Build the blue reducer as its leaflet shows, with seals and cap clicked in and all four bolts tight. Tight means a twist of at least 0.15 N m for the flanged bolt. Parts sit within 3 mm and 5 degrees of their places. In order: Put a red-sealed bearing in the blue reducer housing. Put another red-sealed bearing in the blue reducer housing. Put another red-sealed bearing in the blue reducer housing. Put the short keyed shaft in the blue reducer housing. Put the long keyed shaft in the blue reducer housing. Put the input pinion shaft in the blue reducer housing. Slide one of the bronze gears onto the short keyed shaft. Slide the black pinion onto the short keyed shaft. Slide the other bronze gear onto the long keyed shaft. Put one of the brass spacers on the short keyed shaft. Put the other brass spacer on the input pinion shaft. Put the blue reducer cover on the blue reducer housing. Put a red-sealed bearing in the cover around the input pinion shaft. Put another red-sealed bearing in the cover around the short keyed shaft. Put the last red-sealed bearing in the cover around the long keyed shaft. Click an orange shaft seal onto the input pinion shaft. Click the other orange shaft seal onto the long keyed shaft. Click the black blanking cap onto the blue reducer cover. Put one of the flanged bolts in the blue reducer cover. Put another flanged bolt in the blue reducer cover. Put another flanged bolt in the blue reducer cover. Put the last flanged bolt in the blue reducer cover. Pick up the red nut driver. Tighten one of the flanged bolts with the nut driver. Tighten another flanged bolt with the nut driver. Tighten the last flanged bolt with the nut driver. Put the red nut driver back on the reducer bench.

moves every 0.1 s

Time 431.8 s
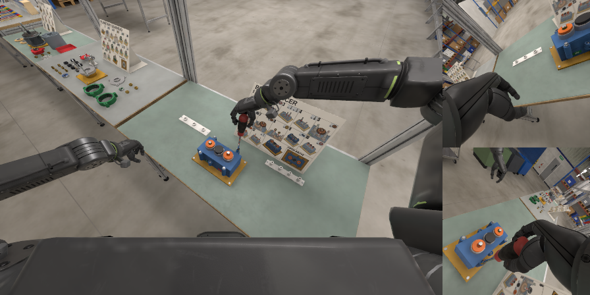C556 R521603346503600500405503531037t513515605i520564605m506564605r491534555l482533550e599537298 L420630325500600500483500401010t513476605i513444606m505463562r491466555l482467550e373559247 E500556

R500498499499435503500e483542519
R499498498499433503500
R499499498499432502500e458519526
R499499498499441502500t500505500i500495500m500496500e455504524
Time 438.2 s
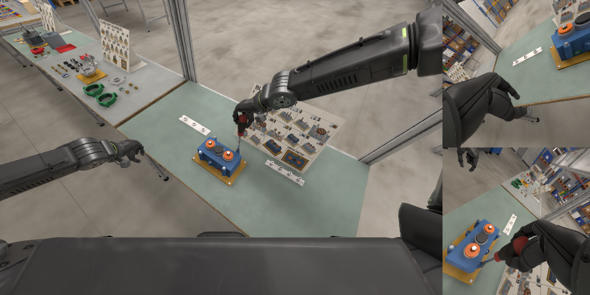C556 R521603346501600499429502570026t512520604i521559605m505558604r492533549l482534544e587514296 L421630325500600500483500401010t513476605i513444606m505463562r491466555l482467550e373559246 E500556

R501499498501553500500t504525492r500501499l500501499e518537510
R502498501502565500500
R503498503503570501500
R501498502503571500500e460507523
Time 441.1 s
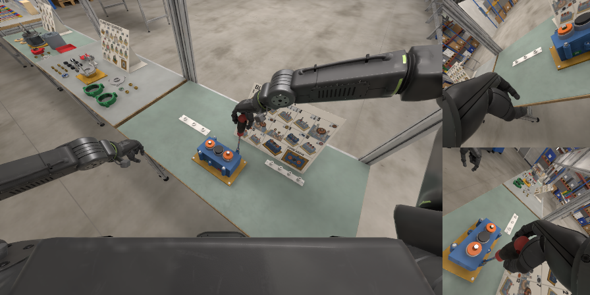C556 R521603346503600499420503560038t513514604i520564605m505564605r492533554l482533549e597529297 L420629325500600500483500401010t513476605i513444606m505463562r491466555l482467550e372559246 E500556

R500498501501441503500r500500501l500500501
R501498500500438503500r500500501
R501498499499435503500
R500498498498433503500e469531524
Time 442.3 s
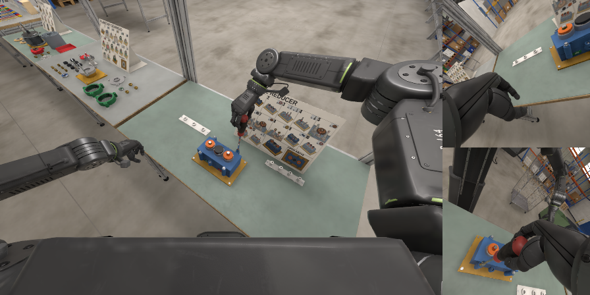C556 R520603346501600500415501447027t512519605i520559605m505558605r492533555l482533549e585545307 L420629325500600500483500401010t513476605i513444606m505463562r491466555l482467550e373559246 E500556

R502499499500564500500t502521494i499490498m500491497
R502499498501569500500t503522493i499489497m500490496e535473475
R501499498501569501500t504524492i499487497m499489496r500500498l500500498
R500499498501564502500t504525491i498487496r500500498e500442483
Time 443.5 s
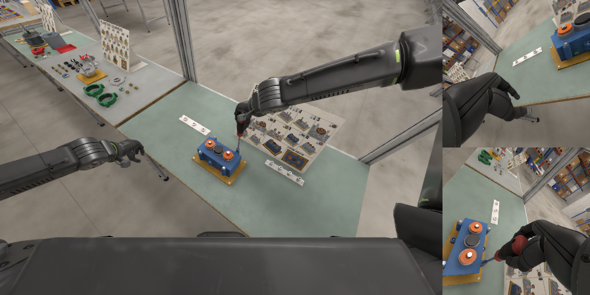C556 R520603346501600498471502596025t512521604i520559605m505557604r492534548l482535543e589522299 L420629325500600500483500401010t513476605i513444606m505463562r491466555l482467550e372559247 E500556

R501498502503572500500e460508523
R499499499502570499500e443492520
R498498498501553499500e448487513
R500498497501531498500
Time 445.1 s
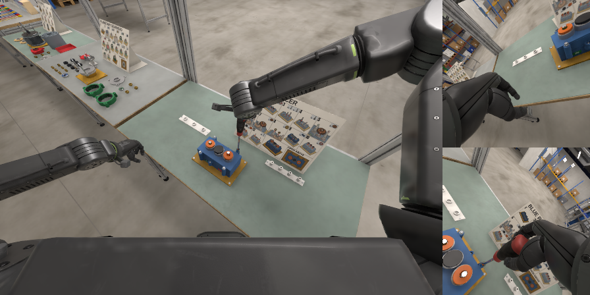C556 R520603346501600500525500597032t514517605i521563605m505560605r492536547l482535543e576520304 L421630325500600500483500401010t513476605i513444606m505463562r491466555l482467550e373559246 E500556

R502500498500440501500t499496500r500499503e557522485
R503500498500435501500t499498500i500501500r500498506l500498504e556525483
R503499498500433501500l500499503e548525483
R502499499500434501500
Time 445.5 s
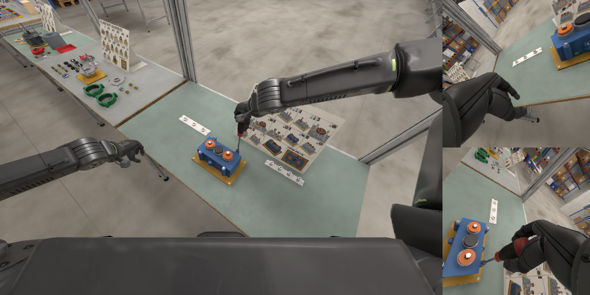C556 R520604346501600498464502593038t513514605i520565605m505564605r492534552l482533547e592527299 L420630325500600500483500401010t513476605i513444606m505463562r491466555l482467550e372559247 E500556

R501498500501438502500r500500502l500500501e523515490
R500498501502442502500r500500503l501499503
R499498501501442503500i499500500
R500498501500440503500
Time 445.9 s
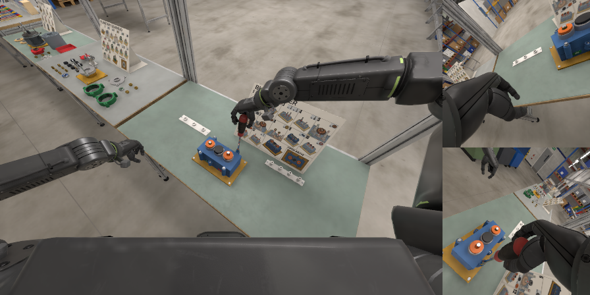C556 R521603346503600500413503550037t513514605i520564605m505564605r492534555l482533549e599533297 L420630325500600500483500401010t513476605i513444606m505463562r491466555l482467550e373559247 E500556

R500498500499436503500
R501498499499434503500e479538520
R500498498499433503500
R498499497499433502500t500501500i500499500m501499500e456516526
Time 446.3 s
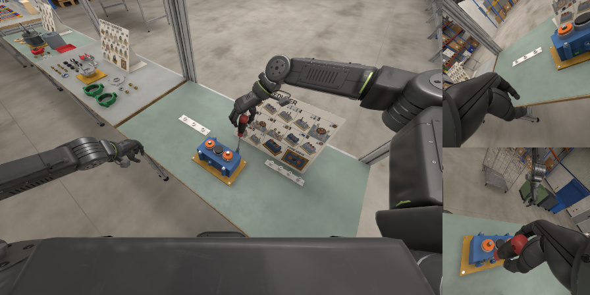C556 R521603347501600501404502471037t513514605i520564605m505564605r492534556l482533550e594546302 L420629325500600500483500401010t513476605i513444606m505463562r491466555l482467550e372559246 E500556

R498499497499446502500t500505500i500495500m501495500e458503522
R499499497499465501500t500505500
R500498498499481500500t500505500i500495500m500495500e479494509
R501498498500490499500t500499500i500499500m500495500
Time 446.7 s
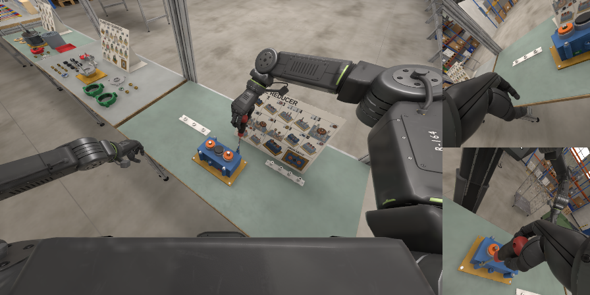C556 R521603346500600500423500436030t513517605i520561606m506559605r492534556l482533550e584547308 L420630325500600500483500401010t513476605i513444606m505463562r491466555l482467550e373559246 E500556

R502499498500510500500t500507498i500496499m500498499e504492498
R502500499500535499500t501518496i499492498m499494498r500500498l500501498
R502499499500555500500t502524493i499489497m499492496l500500498
R502499498500566500500t502521494r500500497l501500498
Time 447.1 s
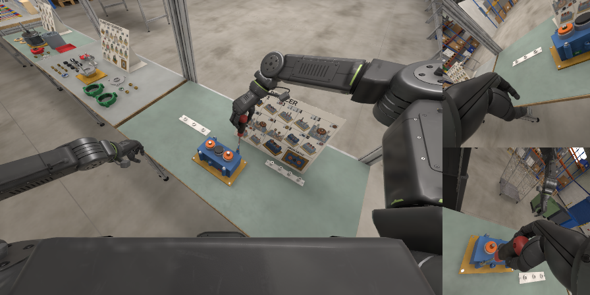C556 R521603346502600500406502467026t512520604i520560605m505557604r492534554l482533548e589544305 L420630325500600500483500401010t513476605i513444606m505463562r491466555l482467550e373559246 E500556

R502499498501569501500t503522493i499487497m500491497l501500498e532469475
R500499498501569501500t503524492i498486497m500491497r500500498
R499499498501561502500t503525491i498486496r500500498l500500498
R499499498501550502500r500500498l500500498e475433489
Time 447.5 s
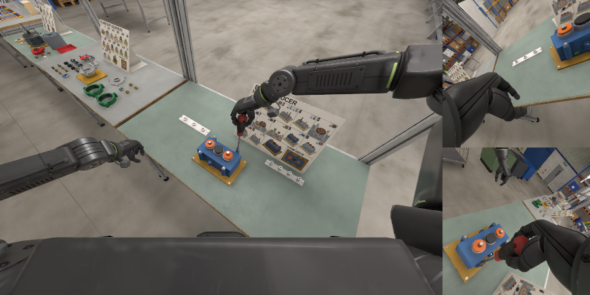C556 R520603347502600500408502540025t512521604i520560605m505557604r492534551l483533546e596531299 L420629325500600500483500401010t513476605i513444606m505463562r491466555l482467550e372559247 E500556

R500498498501540502500t504524492i498485496m500490496r500500498e460433492
R502499498500534501500e461447494
R502499496500534500500r500500498l500501499e484478497
R501500496500544500500e510518505
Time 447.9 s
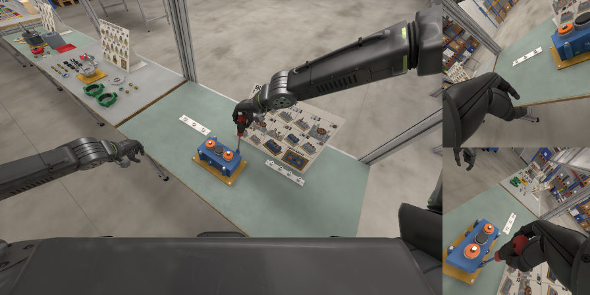C556 R521603346501600499428502569025t512521604i521560605m505556604r492534550l483533544e586514296 L420630325500600500483500401010t513476605i513444606m505463562r491466555l482467550e373559246 E500556

R501499499501557501500e517542513
R503498502503567501500m500491497r499501499l500501499
R503498503503571501500
R500498501502571500500e454502522
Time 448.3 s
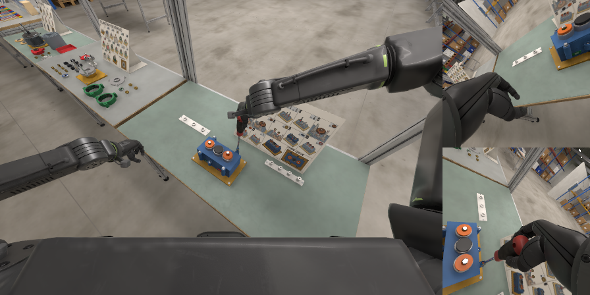C556 R520603346500600499497501600025t512521604i521560605m505556604r491534548l482535543e587524301 L420629325500600500483500401010t513476605i513444606m505463562r491466555l482467550e372559246 E500556

R498498499502566499500e441488518
R499498498501547499500r500501499
Re470490505
R502499498501510499500
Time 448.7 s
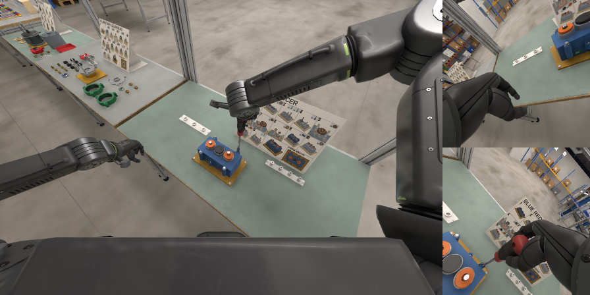C556 R521603346500600500545500589025t512521604i521560605m505556604r491535547l482535543e574521305 L421630325500600500483500401010t513476605i513444606m505463562r491466555l482467550e373559246 E500556

Rt504520494i497486497m500493498r500501499
Rt504516495i497488497m500495498
hold
hold
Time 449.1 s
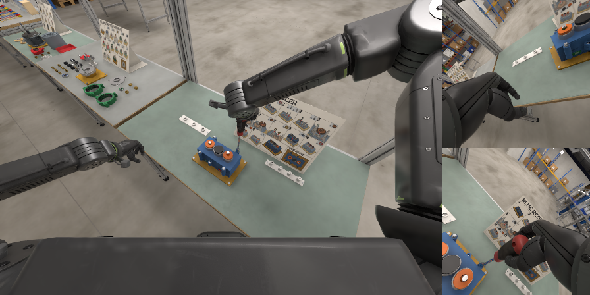C556 R520603346500600500546499589025t514520604i520561606m505556604r492536547l482535543e571520305 L420629325500600500483500401010t513476605i513444606m505463562r491466555l482467550e372559246 E500556

hold
R501499499500498500500t502513497i499491498m500497499
R502499499500496500500t500504499i500497499m500499499
R502499499500495500500t500499500i500501500m500501500
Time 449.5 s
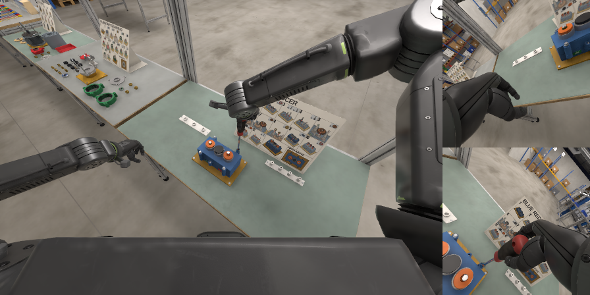C556 R520603346501600500544499590027t514519604i520562605m505557604r492536547l482535543e572520305 L420630325500600500483500401010t513476605i513444606m505463562r491466555l482467550e373559246 E500556

R502499498500491500500t500499500i500501500m500501500
R501499498499475500500t500498500i500502500m500502500
R501500498499456500500t500498500i500502500m500503500e541510490
R501500498499442501500t500497500i500503500m500504500e556521486
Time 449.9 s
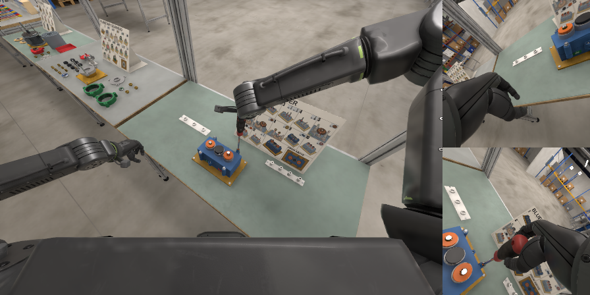C556 R520603346501600499514501599032t514517604i520564606m505559604r492536547l482535543e578521303 L421630325500600500483500401010t513476605i513444606m505463562r491466555l482467550e373559246 E500556

R503500498500436501500t500497500m500504500r500500501l500500501e558525483
R503499499500434501500i499500500r500499503l500500502e552526482
R503500499500433501500i500499500m501502501l500499502
R501499499501437502500t499500501r500499505l500498504
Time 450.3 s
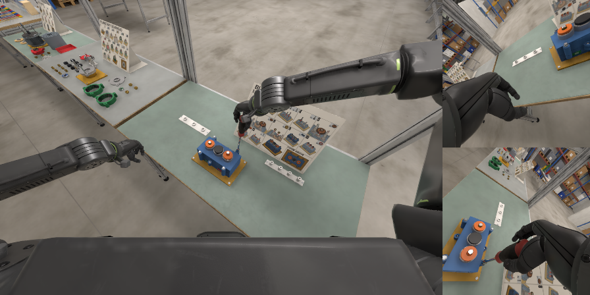C556 R520604346502600498444503583037t513515604i520565606m505563605r492535550l482534545e594528298 L420629325500600500483500401010t513476605i513444606m505463562r491466555l482467550e372559246 E500556

R500498501501441503500l500499503e518521495
R499497502501443503500t499500500m500501500r500500503l500500503
R500498501501441502500r500500502
R501498500500438503500
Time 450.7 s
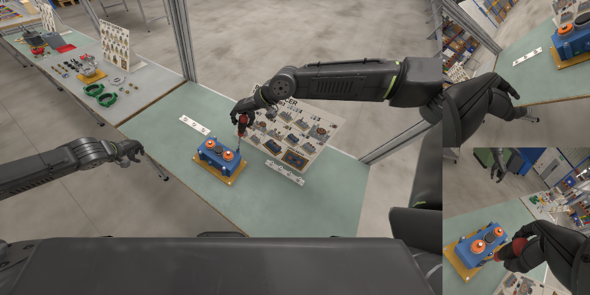C556 R521603346503600500408503539037t513515605i520565606m505564605r492535553l482534548e599537298 L420630325500600500483500401010t513476605i513444606m505463562r491466555l482467550e373559247 E500556

R501498499499435503500r500500501l500500501e484542518
R500498498499433503500r500500501
R499499497499432502500e458518526
R498499497499441502500t500505500i500494500m500495500r500499501l501499501e455504524
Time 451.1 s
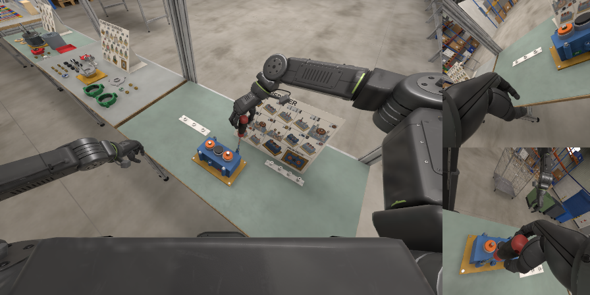C556 R521604346501600501409501459037t512515604i520564606m505564605r492534555l482533549e592548304 L420630325500600500483500401010t513476605i513444606m505463562r491466555l482467550e372559246 E500556

R498498498499459501500
R499498498499477500500i500494500m500495500e476493510
R501498498500488500500t500504500i500494500m500495500
R502499498500503500500t500502499i500497499m500499499e499493500
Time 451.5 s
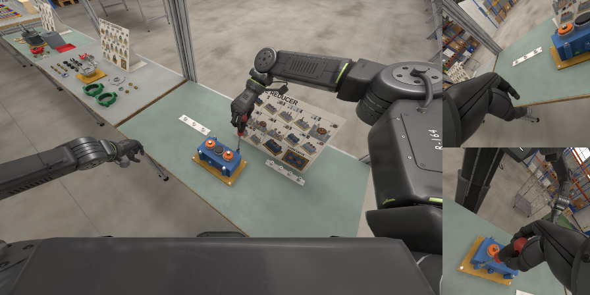C556 R520603346500600500424500434027t513518605i520558606m505558605r492534555l482533550e584546308 L421629325500600500483500401010t513476605i513444606m505463562r491466555l482467550e373559246 E500556

R503500499500527499500t501510497i499495498m500496498r500500498l500501498
R502500499500549499500t501518495i499492497m500494497l500500498
R502499499500563500500t502521494i499490497m500492497r500500497l501500498
R501499498501569501500t502522494i498489497m499491497l501500498e536472474
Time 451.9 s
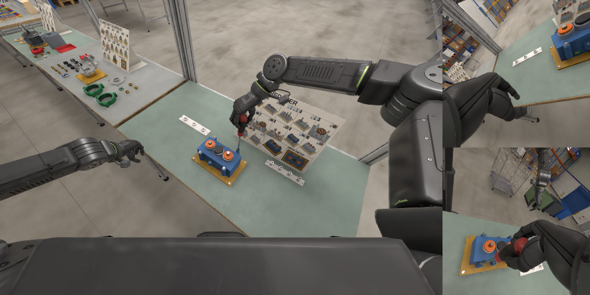C556 R521604346502600500402502480024t512521604i521557605m506557604r492534553l483533548e592544304 L420630325500600500483500401010t513476605i513444606m505463562r491466555l482467550e373559246 E500556

R501499498501570501500t503524493i498488497m499490497r500500498
R500499498501564502500t503524492i498487497r500500498l500500498e501441482
R499499498501553502500r500500498l500500498
R500499498501542502500i498487496m500489496r500500498e463433492
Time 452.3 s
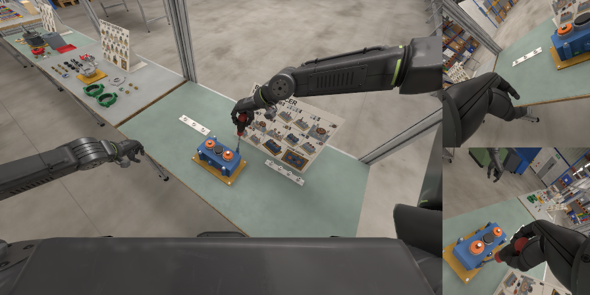C556 R520603347502600500412501548023t512521604i520558605m505557605r492533551l482533545e594527298 L420629325500600500483500401010t513476605i513444606m505463562r491466555l482467550e372559247 E500556

R501499498501535501500e460443494
R502499497500532501500r500501498l500501498e476469496
R501500496499541500500e504507502
R501500498500553501500e519538510
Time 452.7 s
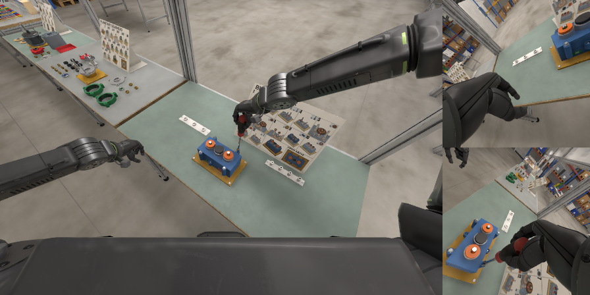C556 R521604345502600498438503579023t512521604i520557605m505557604r492534548l482534544e587515296 L421630325500600500483500401010t513476605i513444606m505463562r491466555l482467550e373559247 E500556

R502498501502565501500
R503498503504570501500r499501499l500501499
R501498502503572500500e460508523
R499499500502570499500e443493520
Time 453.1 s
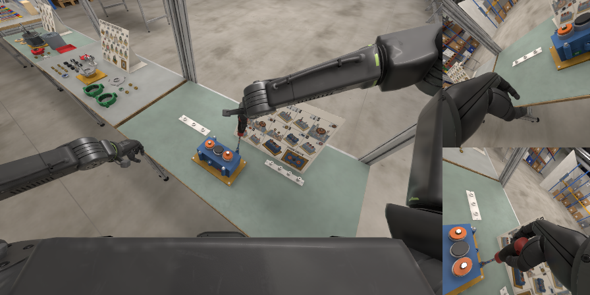C556 R520603346499600499510501599023t512521604i520557605m505557604r491535548l482535543e584524302 L420629325500600500483500401010t513476605i513444606m505463562r491466555l482467550e372559246 E500556

R499499498501553499500e448487513
R500498497501532499500
hold
hold
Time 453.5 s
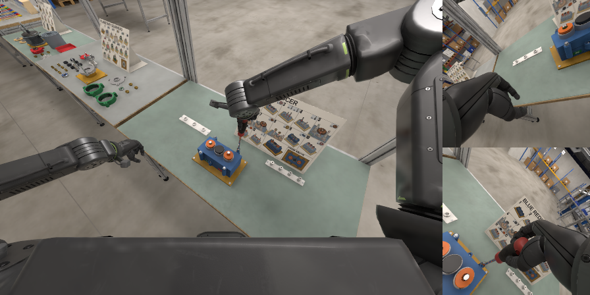C556 R521603346500600500546500589023t512521604i520557605m505557604r491535547l482535543e573520305 L421629325500600500483500401010t513476605i513444606m505463562r491466555l482467550e373559246 E500556

hold
R501499499
R500499499500499499500t502515496i499492498m500494498
R500499499500497499500t500503500i500499500m500499500
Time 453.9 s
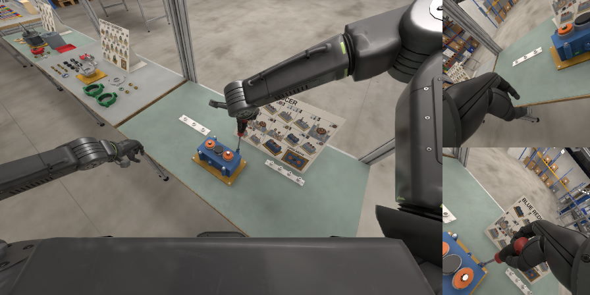C556 R520603346500600500546500589024t512521604i521558605m505557605r491535547l482535543e572520305 L420629325500600500483500401010t513476605i513444606m505463562r491466555l482467550e373559246 E500556

R501499499500496500500t500499500i500501500m500501500
R502499499500495500500t500499500i500501500m500501500
R502500499500487500500t500499500i500502500m500502500
R501500499500469500500t500498500i500502500m500502500
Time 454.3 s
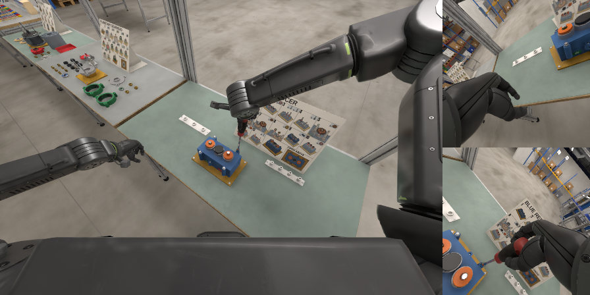C556 R521603346501600500537500593029t512518605i521560605m505560605r491535547l482535543e573520305 L420629325500600500483500401010t513476605i513444606m505463562r491466555l482467550e373559246 E500556

R501500498500451501500t500494500i499505500m500505500r500500501l500499502e544513489
R501500498500439501500t500496500i499504500r501498503l500499503e558523485
R502500498500435501500r500499505l501498503e557527483
R503499498500433501500l501499504e548524482
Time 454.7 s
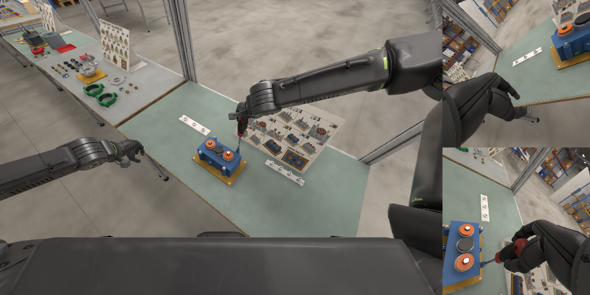C556 R520604346501600499473502596037t512514604i520564605m505564605r492534551l482533546e589525301 L420629325500600500483500401010t513476605i513444606m505463562r491466555l482467550e373559247 E500556

R503499498500434501500r500500502l500500503
R501498499501438502500r500500502l500500503e521514491
R500498501501442502500
R500498502501443503500r500500502
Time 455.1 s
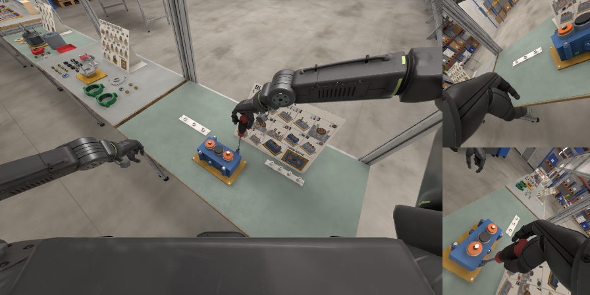C556 R521604346503600499417503556038t512514604i520564605m505564605r492534554l482533549e598530297 L420629325500600500483500401010t513476605i513444606m505463562r491466555l482467550e373559247 E500556

R500498501500440503500r500500502l500500501
R500498500499437503500
R500498498499434503500
R500499498499433503500e467530524
